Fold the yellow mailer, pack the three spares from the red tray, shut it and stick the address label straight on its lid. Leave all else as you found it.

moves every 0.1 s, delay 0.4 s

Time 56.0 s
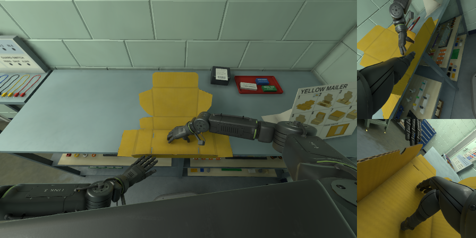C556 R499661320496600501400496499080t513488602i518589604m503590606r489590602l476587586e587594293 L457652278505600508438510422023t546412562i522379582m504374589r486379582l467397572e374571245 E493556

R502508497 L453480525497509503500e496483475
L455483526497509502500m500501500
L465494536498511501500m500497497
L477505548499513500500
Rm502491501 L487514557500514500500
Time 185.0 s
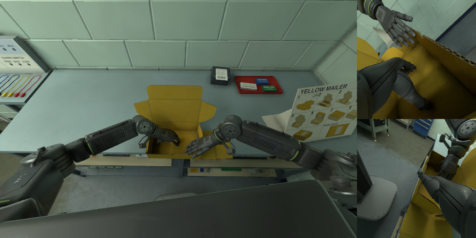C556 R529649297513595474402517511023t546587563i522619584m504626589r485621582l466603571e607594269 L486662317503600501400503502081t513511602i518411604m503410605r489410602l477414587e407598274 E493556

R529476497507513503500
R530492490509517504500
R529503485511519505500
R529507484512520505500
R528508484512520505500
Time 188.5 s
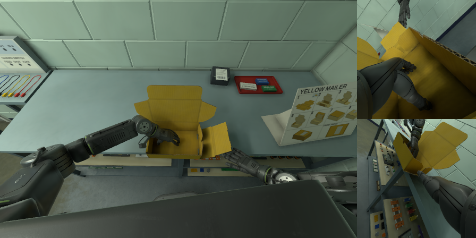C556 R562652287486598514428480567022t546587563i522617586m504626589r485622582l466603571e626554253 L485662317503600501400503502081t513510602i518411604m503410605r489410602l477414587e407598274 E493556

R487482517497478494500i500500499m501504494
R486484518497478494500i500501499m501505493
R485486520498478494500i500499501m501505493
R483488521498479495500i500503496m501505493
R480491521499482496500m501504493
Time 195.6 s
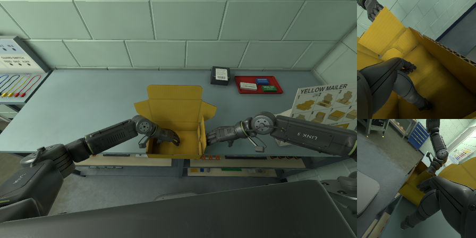C556 R540637307492600500400492505080t513490603i518589604m503589605r489590602l477587586e620571266 L485662317503600501400503502081t513510602i518411604m503410605r489410602l477414587e407598274 E493556

R476510512501500505500i499502499 Lm499505502
R478517511501500505500t500505501i499498500m499500500r500497500l500498501
R482524509500500505500t500508502i500499500r500496500l499499501
R486529509500500505500t500515502i500497501m500499500r500494500l499498501
R487529511500500506500t500525501i500492501m500495500
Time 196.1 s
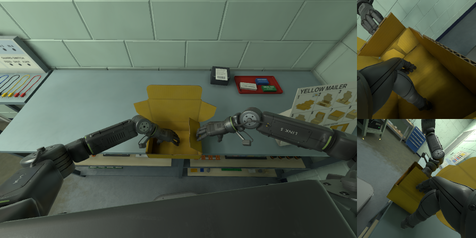C556 R530638313486599500401486505080t513491604i518586605m504584606r489588602l477585587e615579272 L485662317503600501400503502081t513510602i518411604m503410605r489410602l477414587e406598274 E493556

R487527512501499506500t501527499i500490501m500493500
R491523510501499501500t501529495i499485501m500491500r500498500l500499501
R496520507501499495500t501511498i499493501m500496500
R499518505501500490500t500522492i499486498m500486498r500495500l501496502
R500516504502500488500t500521492i499485496m500487498r500490500l501492502
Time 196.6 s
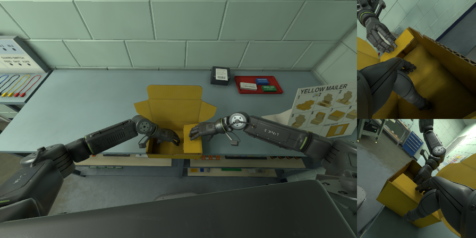C556 R522649318476597500403476504048t513517606i518576607m503579606r489581602l476581589e608589274 L485662317503600501400503502081t513510602i518411604m503410605r489410602l477414587e407598274 E493556

R501512503505499491500t500522492i500487496r500487500l500488502
R501508503509498495500
R501506503512497499500t499517494
R501505504512497500500t499523491i499488497m500491499r500495500l500496500 Lm500504502
R500504504511498500500i499487497r500491500l500492500 Lt501495501
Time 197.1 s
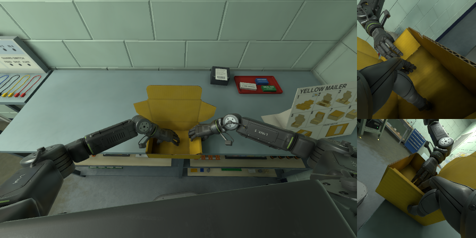C556 R523655320486599502401486503026t515524603i517563606m503564604r489573602l477574592e605591277 L485662317503600501400503502081t512511602i518411604m503411605r489410602l477414587e406598274 E493556

R500504505509498500500t498521492i499486497m500492499
R500504505506499500500t498521491i500485496
Rt497522491i500485496m500492498
Rt497522490i499485496m500492497 Lm501504502
Lt502496501m502504502
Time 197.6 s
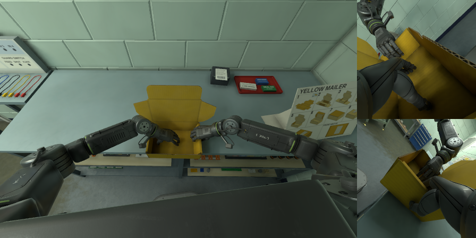C556 R524656321488598518401488497017t517530601i518560605m503560604r489559602l477561592e607590275 L485662318503600501400503501081t512510602i518411604m502410605r489410602l477414587e406598275 E493556

hold
hold
Lm502504502
Rt497519491r500499500
hold
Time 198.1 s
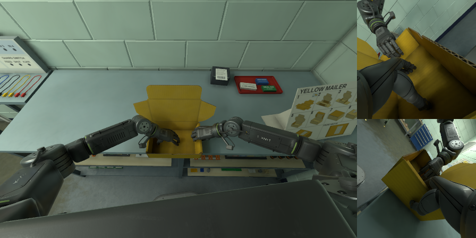C556 R525656321487597520401488496012t516533601i517557604m503557604r489558602l477560592e608590274 L485662318503600501400503501081t512510602i518411604m502410605r489410602l477414587e406598275 E493556

Lm503504502
Rt496519491m501493497
hold
Rt496518492
Rt495518492i500489497
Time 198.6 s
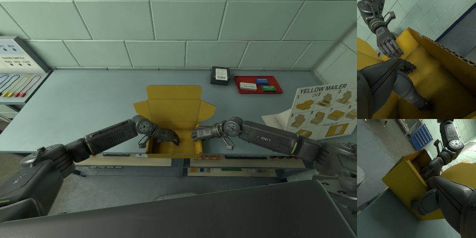C556 R525656321487597520401488496011t516533601i517557604m503557603r489557602l477560592e608590274 L485662318503600501400503501081t513510602i518411604m503411605r489410602l477414587e406598275 E493556

Lm503503502
hold
Rm500494497
hold
Ri500490497
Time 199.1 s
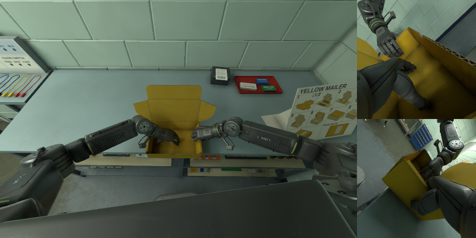C556 R525656321487597520401488496010t515533601i518556604m504556603r489557602l477560592e608590274 L485662318503600501400503501081t513510602i518411604m503411605r489410602l477414587e406598274 E493556

Rt494517492
Rm501494497 Lt502496501
hold
hold
Rt495517493m500494497
Lm503503501
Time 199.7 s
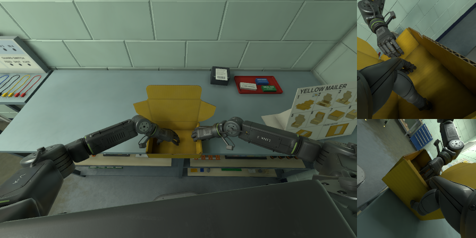C556 R525656321487597520401488496009t515533601i518555604m504555602r489557602l477560592e608590274 L485662318503600501400503501081t513510602i518411604m503411605r489410602l477414587e406598274 E493556

Ri499491498
Rt495517492m500494497
hold
Rt496521491i500488496m500490496r500497500l500496500
Rm500489496r500496500l500495500
hold
Rt497521490m500491496r500497500l500497499 Lm503502502
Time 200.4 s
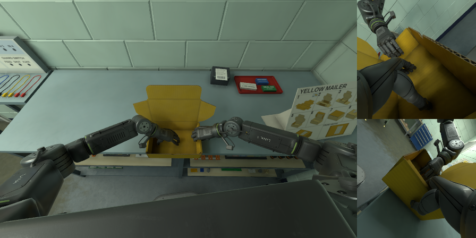C556 R525656321487597520401488496008t514534601i518554604m504554602r489557602l477560592e607590274 L485662318503600501400503501081t513511602i518411604m503411605r489410602l477414587e406598274 E493556

Ri499492498
hold
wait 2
Lm503501502
Rt498521489
hold
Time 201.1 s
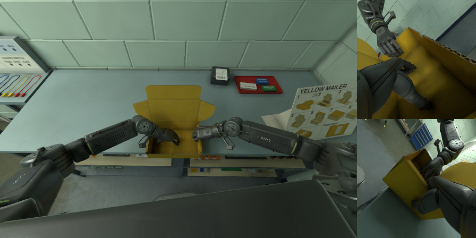C556 R525656321488597520401488496003t513535602i518551604m503551601r489552602l476553591e607590274 L485662318503600501400503501081t514511602i518411604m503411605r489410602l477414587e406598274 E493556

Lm503501502
Rr500499500
hold
Rr500498499
Rt498521490 Lt500496501
Rr501494497
Lm503500502
Lm503500501
Rt499522489r500496498 Lt500496500
hold
Lt500495501
hold
hold
Rr501495498
Ri499493498 Lm503500501
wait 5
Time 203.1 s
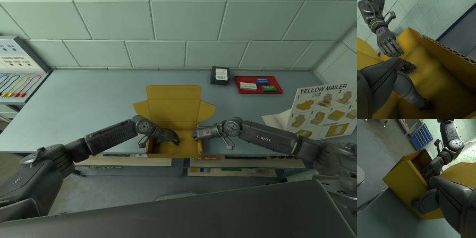C556 R525656321488597520401488496004t513534602i518551604m503551601r490551601l476553591e607590274 L485662318503600501400503501081t513510602i518411604m503410605r489410602l477414587e406598274 E493556

R498501502500499503500t499521489
R499499501500498506500 Lm503500502
R500499500500497509500r501494497
R500498500500498510500
R499498500500499508500i500492497m501491495
hold
R498498500501500502500t499521490r500495497 Lm502499501
Ri499493497 Lt499496501
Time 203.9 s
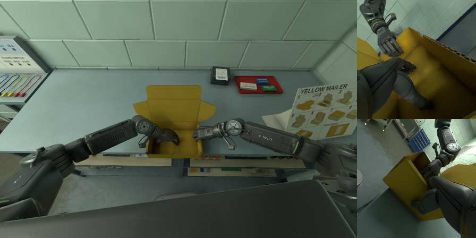C556 R525656320478596519403479493004t513534602i518551604m503551602r490551601l476554591e608590272 L485661317503600501400503501081t514510602i518411604m504410605r489410602l477414587e406598274 E493556

Lt498496501
hold
Rt500521489
Rl501498500 Lm501499501
Lt498496500
Rt500521490
Lt498496500
hold
Ri500493498l500498500
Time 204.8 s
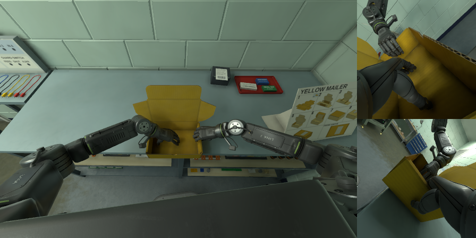C556 R525656320476595519403477493004t513534602i517551604m504551602r490551600l477553592e609590271 L485661317503600501400503501081t514510603i518411604m504410605r489410602l477414587e406598274 E493556

Rt499517492i500495499m500492496 Lm501500501
R498501500500501498500t498512495i500498500m500494497r500496498 Lt497496501
R497504501500501495500t498508497i501500500m500496498r500497498
R496508501501502493500t499506498i500501500m500497499r500498499l500499499e496498509
R496511502501502493500t499505499i500502500m500498500r500499500
R497514502t499504499m500499500r501500500 Lt498496500
R498514502t501504499i499497499m500501501r500501501l501499500
R499512501500500500500i499497499r500502501l500501501 Lm502499501
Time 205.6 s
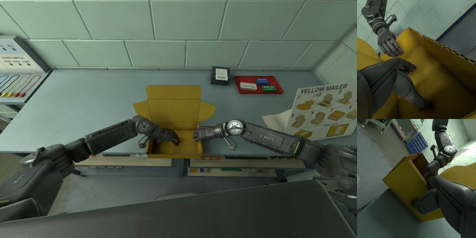C556 R525656321480596519402481493005t513534602i518552605m504551602r489551600l477553592e608590273 L485662317503600501400503501081t513510602i518411604m503410605r489410602l477414587e407598274 E493556

R499513500t502507497i500498499m499502502
Rr500501501 Lt498496501m503500501
Rt502506498i500501500 L500510499
R499512501500500500500
hold
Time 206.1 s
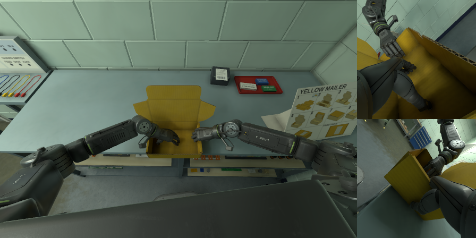C556 R525660322484597520401485494007t512531603i517551604m504552603r490553601l477553592e607591275 L485662318503600501400503501081t512510602i518411604m502410605r489410602l477414587e407599275 E493556

Rr500499500 Lm504500501
hold
hold
Lm504501502
hold
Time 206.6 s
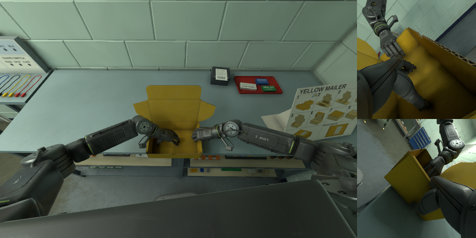C556 R525660322483597520401484495009t512531603i517552604m503553604r490552602l477553592e607591275 L485662318503600501400503500081t513510602i518411604m503410605r489410602l477414587e407599275 E493556

hold
Rt502506498r500499500
Lt499497500
hold
hold
Lm504502501
Lt499496501
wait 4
Lm505502502
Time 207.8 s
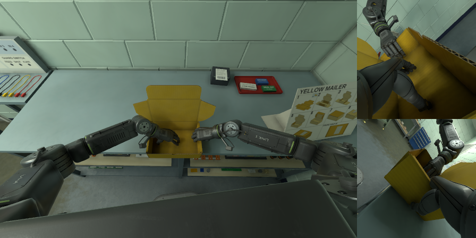C556 R525660322483597520401484495009t512531602i517552604m503553604r490551602l477553592e607591275 L485662318503600501400503500081t513510602i518411604m503410605r489410602l477414587e407599275 E493556

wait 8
Lt498496500m504503501
hold
R500508501 L500509498
R500502501 L500506498
R499499507t502507498i500499500m500499500l500499500 L500504504t498496501
R499499516 L500504514
R499500529 L500504527
R499501540r500499500l500499500 L500504538
R500501546500500500500 L499505545m499502502e528495524
R500501549i500499500 L500505548m498501502
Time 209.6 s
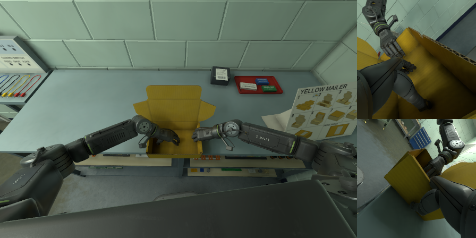C556 R525659322484597519401485494008t514531603i517551604m503553604r490551602l477553592e607591275 L485662318503600501400503501081t513509602i518411604m506410605r489410602l477414587e407598275 E493556

R500501550 L500505550m497501501
R500501550t500507498 L500505550m496501501
R500501546m500499500 L500505546
R500501539i500499500 L500505539m495501501
R500501527t500505499i500499500m501500500 L500501527
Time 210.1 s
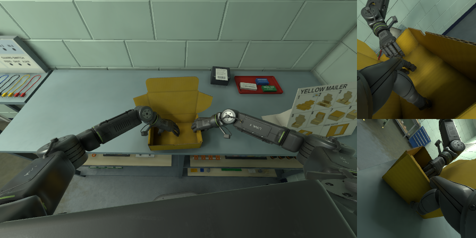C556 R525659339483597520401484494007t514531603i517551604m503552604r490551602l477553592e598594283 L485661335503600500400503502081t513507603i518411604m508411606r489410602l477414587e419596284 E493556

R499501515t499498500i500503500m500503500r500503500l500502500 L499496515t497496501i500501500m495505500r500502500l500501501
R500497506t499492501i500506501m500505501r500505500l500503500 L499485505i500502500m496504500r500503500
R500491501t499490501i500506501m500505501r500506500l500506500 L499472500t500498502i500502501m497501500r500501500l500498499
R500483499t499491502l500506500 L499457496t502499502i500504501m500503500r500504500l500502501e473485502
R500476499t500495501m500502500 L499445494t502498501i500503501m501499500r500502500l500501500e471479504
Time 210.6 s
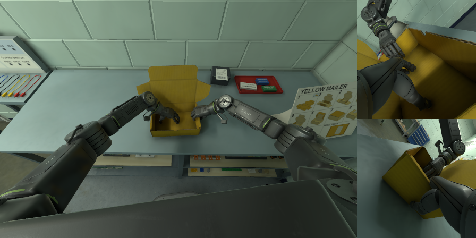C556 R525659355483597519401484494008t514531603i517551604m504552604r490552602l477553592e588595290 L485661351503600500400503502081t511506603i518412604m504412606r489410602l477414587e434592291 E493556

R500472499t500498500r500501500 L496438492500499500500t501496500i500506500m502503499r500505500l500503502
R500471499 L492436490500497499500m501503500r500505500
R500471499 L481446483500493499500t500498500i500504500m501504500l500504502
R499471499 L466460474500489498500t500501500i500499500m500501500r500504500l500502501
R499470499 L454474466501485498500t500492501i500505501m500502500l500503501
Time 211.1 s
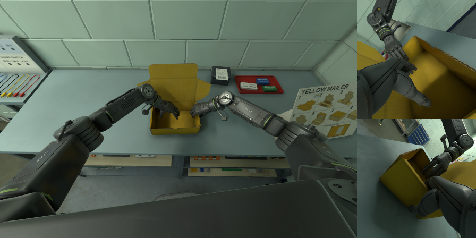C556 R525653355484597520401485494024t512521605i517557605m504557605r490558602l477560592e592592290 L485646350501600501400501501075t512503605i518416606m503415606r489414602l477416588e422586291 E493556

R499470499i500501500 L447483462501482498500t500499500i500502500l500499500e437491455
R499471498 L445487461501481497500t500498500m500501500l500501501
R500471497m500501500r500501500 L444489460501481497500t501487500i500506500m500504500
R501472494 L444489461501481497500t500499500i500501500m500501500
R502472491t500499500i500501500m500501500r500501500l500501500 L445490461501481498500t501489499i500507500m500505499r500501500
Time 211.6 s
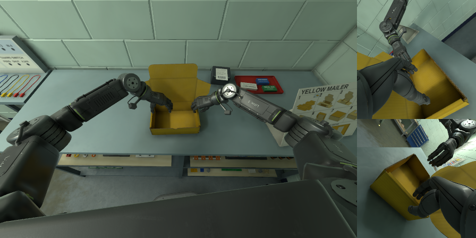C556 R525639355484597520401485494024t512521604i517557605m503558605r490558602l477560592e596587290 L471626340503600503401503484064t512497605i518423606m503419606r489421602l477419589e399581280 E493556

R502474487m500501500r500501500 L445490461501481498500t500508499i500496500m500501500
R503476484i500501500 L445490461500481498500
R503477482t500498500i500502500m500502500r500502500l500502500 L445490461501481498500
R503479480i500501500m500501500r500501500l500501500 L445490461501481498500l500499500
R503480479t500497500i500502500m500502500r500502500l500502500 L445489461501481498500
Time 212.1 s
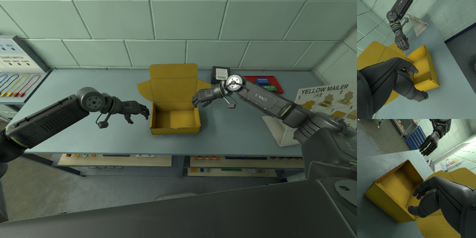C556 R526628354484597520401485494026t512520604i517558605m503559605r490559602l477561592e601581290 L450622325505600507409508459052t513490605i518428606m503423605r489422602l477421590e378573254 E493556

R504480478t500499500m500501500r500501500 L445489462501481498500
R504480478t500498500i500502500m500502500r500502500l500502500 L446489462501481498500
R504480479m500501500r500501500 L446490462501481498500i500498500e508450448
R504480479t500497500i500502500m500502500r500502500l500502500 L446490462501481498500t500499500l500501500e513456448
R504480479t500499500i500501500m500501500r500501500l500501500 L446489462501480498500t500494500i500502500m500502500e517466448
